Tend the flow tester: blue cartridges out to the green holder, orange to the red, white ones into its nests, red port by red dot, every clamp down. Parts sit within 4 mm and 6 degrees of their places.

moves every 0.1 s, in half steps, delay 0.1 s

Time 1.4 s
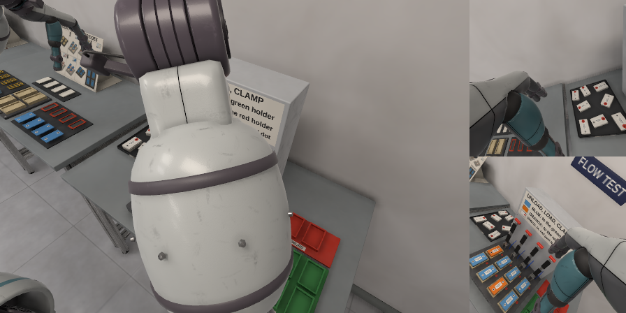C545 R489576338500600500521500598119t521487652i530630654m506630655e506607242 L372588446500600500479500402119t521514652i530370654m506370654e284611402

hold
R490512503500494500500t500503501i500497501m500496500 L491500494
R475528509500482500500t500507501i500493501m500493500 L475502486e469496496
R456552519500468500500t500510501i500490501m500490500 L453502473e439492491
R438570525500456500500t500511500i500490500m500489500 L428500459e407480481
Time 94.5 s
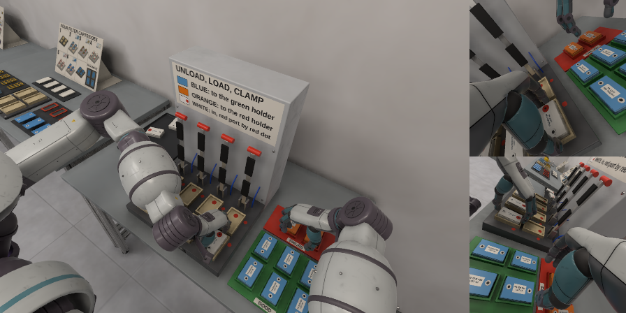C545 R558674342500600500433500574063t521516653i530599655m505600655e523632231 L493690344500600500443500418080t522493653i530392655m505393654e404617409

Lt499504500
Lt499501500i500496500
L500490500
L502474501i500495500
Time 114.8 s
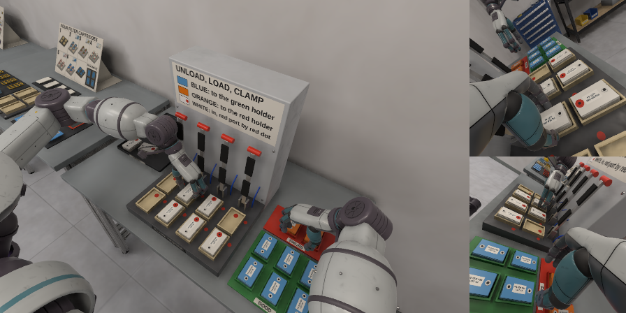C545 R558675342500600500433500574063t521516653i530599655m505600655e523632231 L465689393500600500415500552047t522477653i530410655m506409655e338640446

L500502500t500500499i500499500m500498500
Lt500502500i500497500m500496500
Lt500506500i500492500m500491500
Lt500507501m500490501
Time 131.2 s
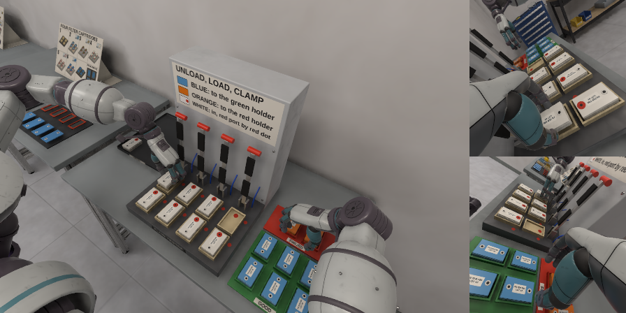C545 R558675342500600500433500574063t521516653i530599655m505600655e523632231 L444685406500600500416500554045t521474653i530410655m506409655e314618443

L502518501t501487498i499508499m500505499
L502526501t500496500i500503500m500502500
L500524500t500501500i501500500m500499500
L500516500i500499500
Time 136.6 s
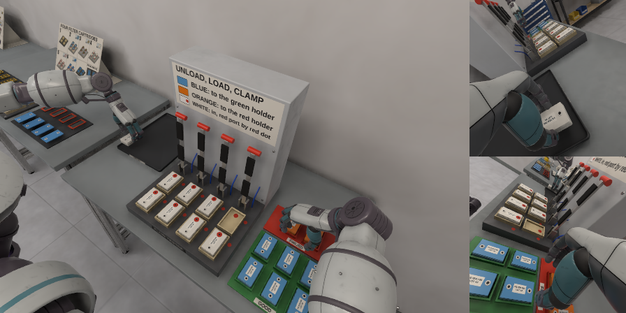C545 R558675342500600500433500574063t521516653i530599655m505600655e523632231 L385690469500600500415500553045t521476653i530411655m505410654e268635434

L525478463
L547470430e510484502
L562470408e517476505
L578470395e534472511
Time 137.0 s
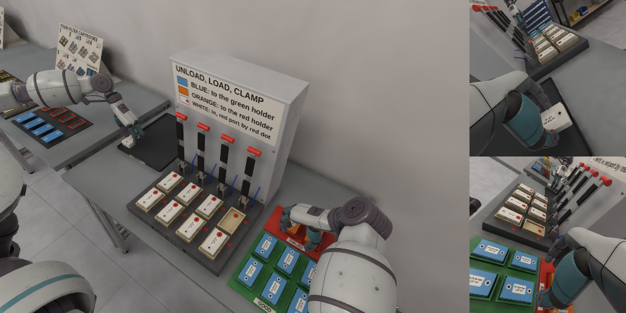C545 R558674342500600500433500574063t521516653i530599655m505600655e523632231 L392686460500600500415500553045t521476653i529411655m505410654e268633434

L587474394e547472516
L590478396e555476519
L591482398e561474520
L594488402e574470520
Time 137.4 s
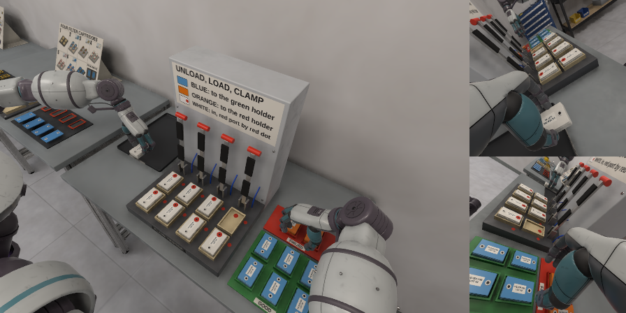C545 R558674342500600500433500574063t521516653i530599655m505600655e523632231 L409681439499600501415499553045t521476653i529411655m505410654e277627437

L599492406e584470520
L606494406e598470519
L609496408e606468516
L612490411e614464510
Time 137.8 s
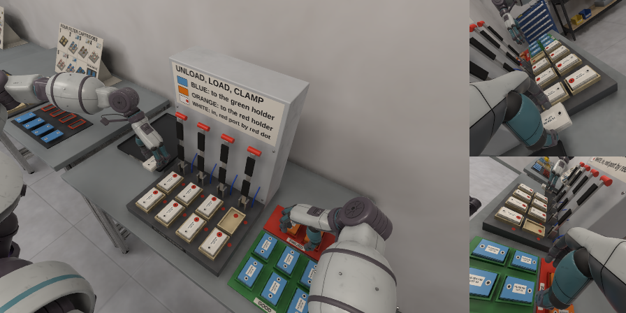C545 R558675342500600500433500574063t521516653i530599655m505600655e523632231 L429680420499600500415499553045t521476653i529411655m505410654e294621441

L614486414e621464504
L607490413e619466497
L603498412e615468492
L606502415e620470485
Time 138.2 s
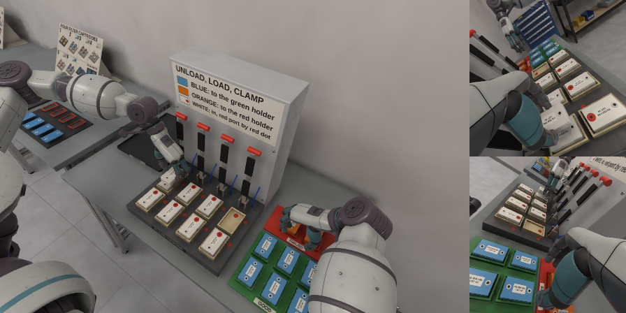C545 R558675342500600500433500574063t521516653i530599655m505600655e523632231 L451678402499600500415499553045t521476653i529411655m505410654e319613442

L612500417e627474479
L612500422e622476473
L612500424e622486468
L615500427e622490462
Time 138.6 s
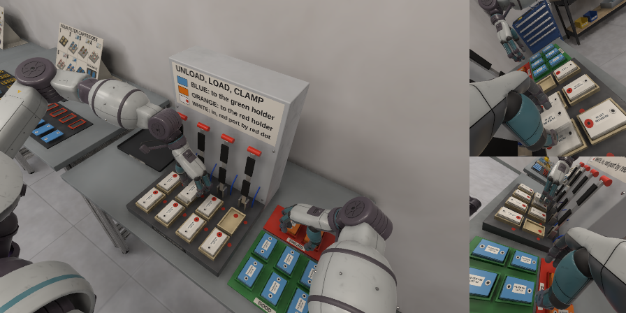C545 R558675342500600500433500574063t521516653i530599655m505600655e523632231 L473678386499600500415499553045t521476653i529411655m505410654e344608438

L618500428e625496455
L617504432t500482497e620502451
L610508438501502498500e610510451
L587514453501504496500e586516461
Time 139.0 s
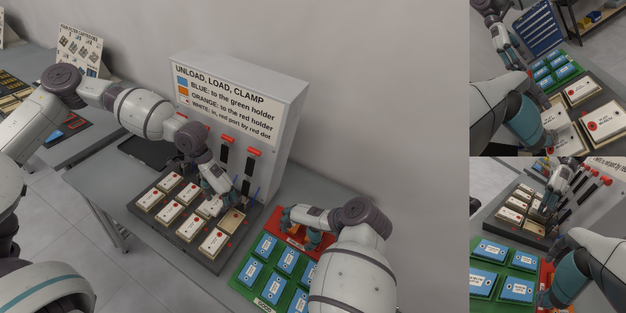C545 R558675342500600500433500574063t521516653i530599655m505600655e523633231 L496678371499600500415499553045t521476653i529411655m505410654e369607429

L561522466e562522473
L533526483e530518488
L511528494499500497500e517512494
L502518501
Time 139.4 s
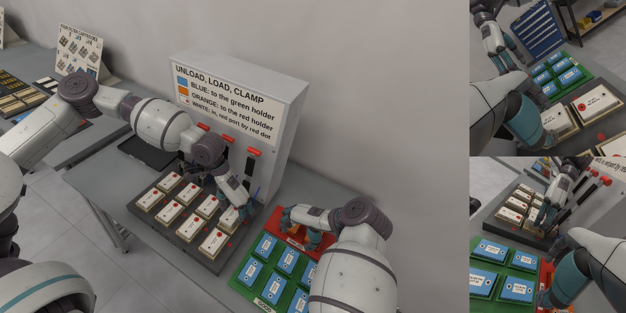C545 R558675342500600500433500574063t521516653i530599655m505600655e523632231 L507683365500600500416499555045t520476653i529411655m505410654e383610423

hold
hold
hold
hold
hold
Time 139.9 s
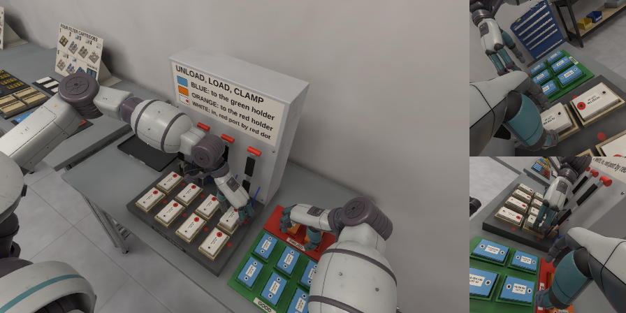C545 R558675342500600500433500574063t521516653i530599655m505600655e523633231 L507684365500600500416500555045t520476653i529411655m505410654e383611423

hold
hold
L500502500
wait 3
L500508500
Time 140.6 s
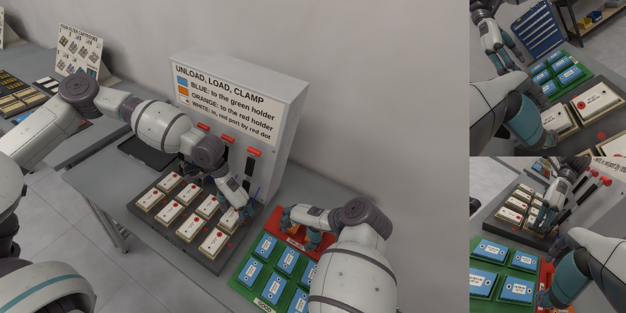C545 R558675342500600500433500574063t521516653i530599655m505600655e523633231 L507685365500600500416500555045t520476653i529411655m505410654e383611423

L502518501501498503500t501486498i500509498m500504499
L502524501t500495500i500503500m500501500
L502522501500498500500t500501500i500499500m500499500
L500514500
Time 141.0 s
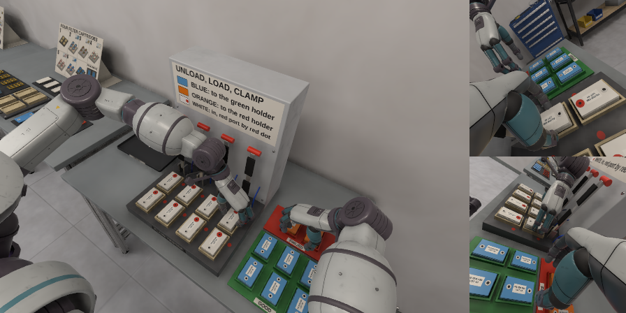C545 R558675342500600500433500574063t521516653i530599655m505600655e523633231 L508688365499600500416499554046t520477654i529411655m505410655e384612423

Li500499500m500499500
Lt500500499i500499500m500499500
Lt500502500i500497500m500497500
Lt500506500i500492500m500492500
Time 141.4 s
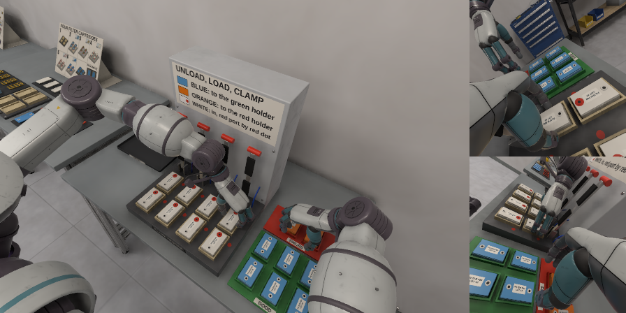C545 R558674342500600500433500574063t521516653i530599655m505600655e523633231 L507689365500600500415500553049t520478653i530409655m505408654e384613423

Lt501507500i500492500m500490500
Lt501504500m500495500
L500500500t501501500
L500492500
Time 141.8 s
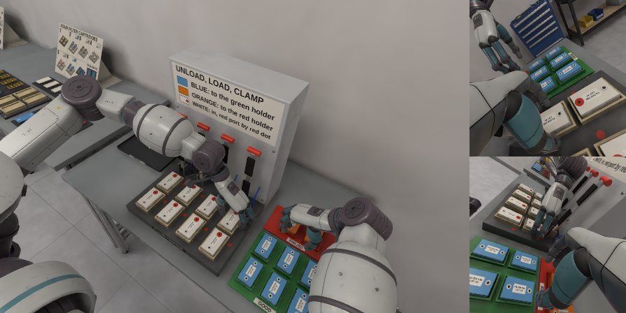C545 R558675342500600500433500574063t521516653i530599655m505600655e523633231 L507689365500600500416500554064t521484653i530401655m505400654e384613423

L503474499t500499500
R490498503t500497500i500504500m500503500 L496450505503500499500e486472499
R472492506501498498500t500493500i500507500m500507500 L483428515503500497500e472454500
R445480513503494497500t500490500i500510500m500510500 L463412533509500495500t500503500i500497500m501497500e447444509
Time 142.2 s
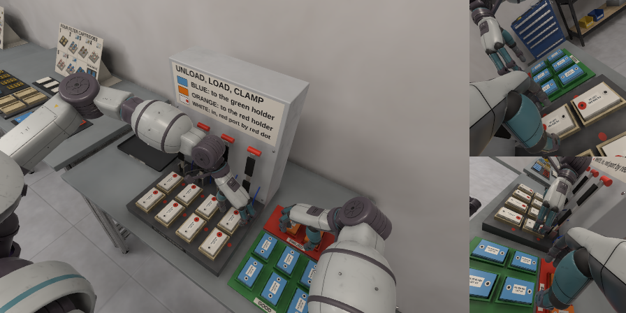C545 R557674342500600500433500574066t521515653i530601655m505601655e523633230 L507683366500600501416500554063t521483653i530400655m505400654e383611423

R420466522509492495500t500489500i500511500m500511500 L443400546512502492500t500507500i500493500m501493500e427456523
R409448535512490492500t500489500i500511500m500511500 L430394558517502489500t500510500i500490500m500490500e406462532
R408436543514490491500t500491500i500508500m500508500 L421400564520502488500t500511500i500489500m500489500e398464531
R416424549518488488500 L418402567522500487500t500511500i500490499m500489500e395476532
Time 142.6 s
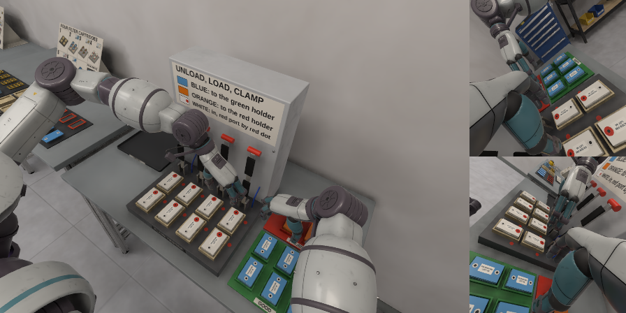C545 R541667348505600506429499570093t521502653i530615655m505615655e522633228 L496663376507599511416500554079t521491653i530392655m506392655e369601427

R428418547522488487500 L417400568523500485500t500509500i500492499m500492500e396496534
R436414548523490485500 L418398571523502485500e399508533
R439414551523490485500 L423398571522502487500i500498500e411518530
R442412555521490485500 L427402570521500489500e418512522
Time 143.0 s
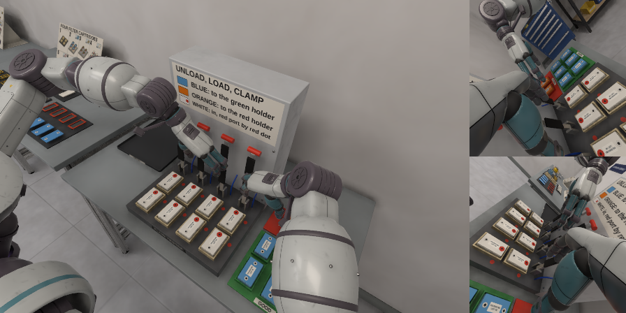C545 R527650358514597521424497564099t521498653i530617655m505617655e522629228 L480642390518595526417501555099t521502653i530382654m506382655e347599434

R446412554518490486500 L429408571519500490500e419502513
R451410554517490485500 L432414568516500491500e432514514
R453412555514490486500 L439422568511498494500e444518512
R457416556513492490500 L454436563508498497500
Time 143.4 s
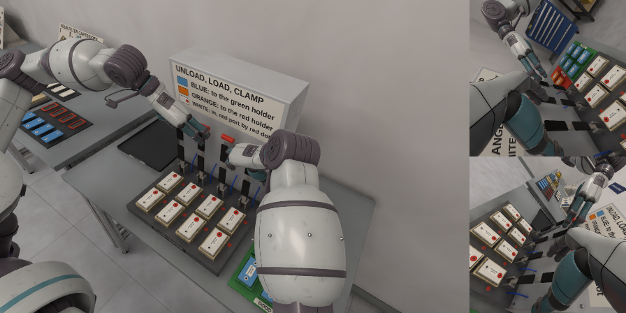C545 R516632370523591534419499559099t521498653i530617655m505618655e522620234 L466623404525589537417501555099t521502653i530382654m506382655e331601437

R459426555509494493500 L468452550
R466444547506494496500 L481474527
R477460536501496496500 L492488510
R489478523501498498500
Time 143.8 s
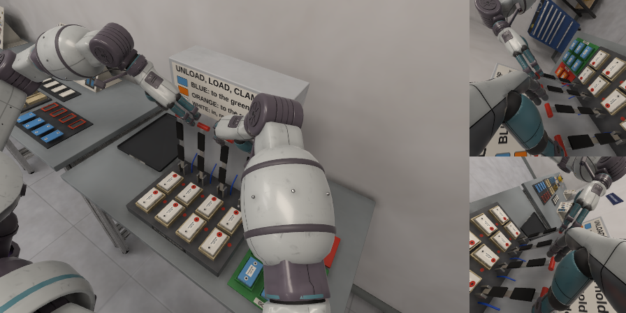C545 R508617380525589539416500555099t521498653i530617655m505618655e521608243 L459615413526588539416500555099t521502653i530382654m506382655e324603438

R496490511
hold
hold
hold
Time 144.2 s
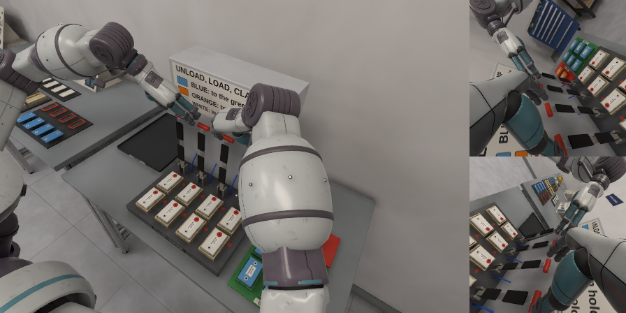C545 R508615382526588539416500554099t521498653i530617655m505618655e520605246 L459615413526588540416500555099t521502653i530382654m506382655e324603438

hold
Lt500501500i499498500m500507499
Lt500505500i496494500m500533490
Lt501509499i494492499m501551469
Lt501510499i494493499m502549450
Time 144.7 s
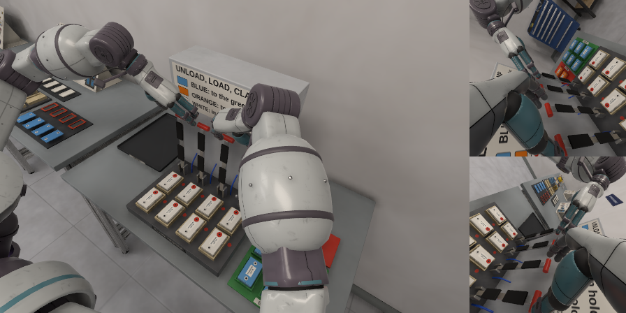C545 R508615382526588539416500554099t521498653i530617655m505618655e520605246 L459615413526588540416500555094t521505653i527377654m506405649e324603438

Li496494499m502529452
hold
Lm501503488
hold
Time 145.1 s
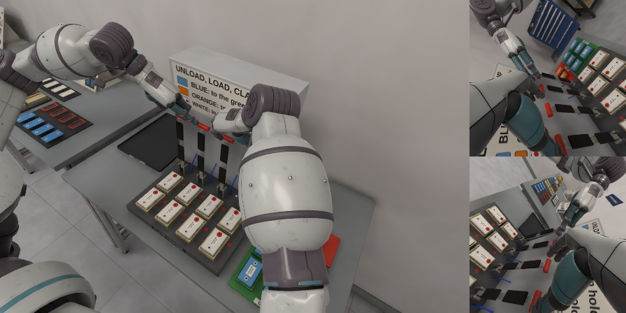C545 R508615382526588539416500554099t521498653i530617655m505618655e520605246 L459615413526588540416500555085t522513652i522372653m508445595e324603438

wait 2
Rt500499500i498502500m500492498
Rt501495500i496507500m501466488
Rt500491499i493510498m502443461
Rt501491499i494508498m503450445
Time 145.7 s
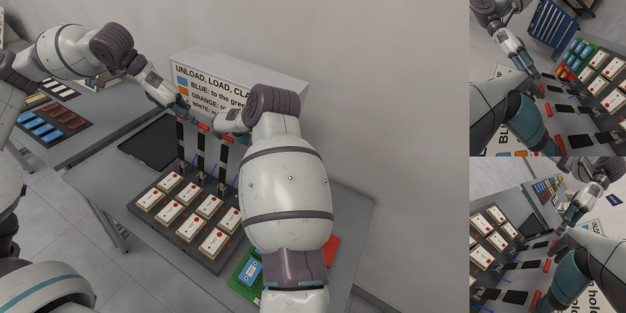C545 R508615382526588539416500554097t521496653i528621655m506604652e520605246 L459615413526588540416500555084t522514652i522372653m509445593e324603438

Rt500494499m502474459
Ri498502499
Rm500498492
Rt500499500m500500494
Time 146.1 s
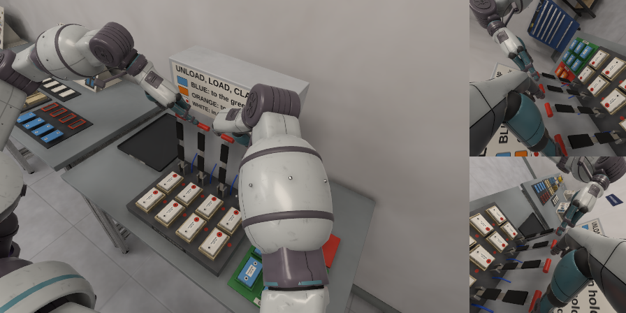C545 R508615382526588539416500554085t521487652i522629653m508555599e520605246 L459615413526588540416500555084t522514652i522372653m509445593e324603438

hold
R501500503t500506501i500491502 L503500503t499494501i499502500
R506500513t500510502i500488502 L513502511t499490501i499506501
R512502530t500513501i500486501 L525506525t500488501i500508501
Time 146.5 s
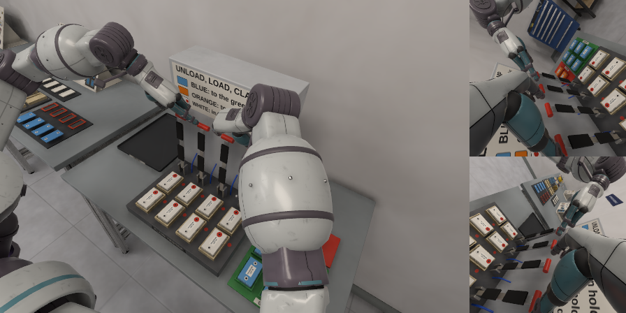C545 R508615383526588539416500554084t521487652i522627653m508555593e520605246 L459615413526588540416500555082t522512652i522373654m509445593e324603438

R517506550t500511500i500489500 L539512537t500489500i500506499e527508502
R520512559t500507500i500490500 L544516545t500489500i500505498e530506501
R519522555 L540522539t500489500
R516530541t500501498i500494500 L532528528t500494500i500505499
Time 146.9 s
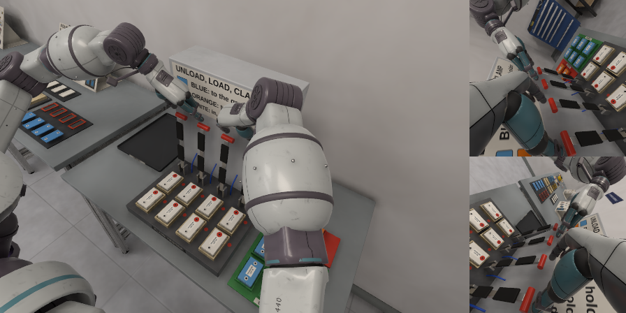C545 R510616391525588539416500554059t522503655i522610654m508555593e521602253 L466617420525588539416500555061t521497653i522386655m509445593e329604439

R510534523t500505499i500495500 L519534516t500495500i500506500
R507532509t500508500i500496500 L510532508t500496500i500506500
R501528503t500506500 L503526503t500496500i500506500
R497520501t500506500 L501518503t500498500i500503500
